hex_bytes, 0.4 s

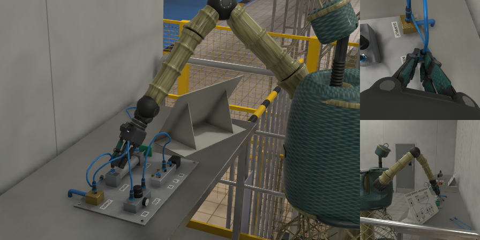R -206 935 1765, -46 82 -34, -60 -1 80, 13. Base. Camera 1036, 1 40 92, 100 -3 0

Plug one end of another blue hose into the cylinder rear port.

7F280280F800800800FFF800800800
